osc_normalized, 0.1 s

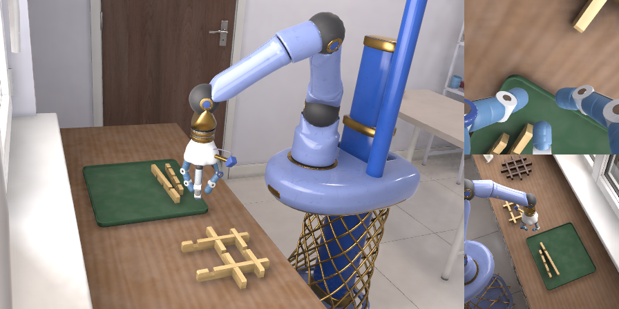R 490 57 869, -4 -3 -100, 100 -7 -3, 29, tips 0 -22 146, 20 11 146, -19 12 146. Base. Camera 998 979 1436, -50 -77 -40, -86 51 10

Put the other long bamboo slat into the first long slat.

[0.018, -0.136, 0.003, -0.039, -0.008, 0.007, 0.59, 0.000, 0.000, 0.000, 0.000, 0.000, 0.000, 0.000, 0.000, 0.000, 0.000, 0.000, 0.000]
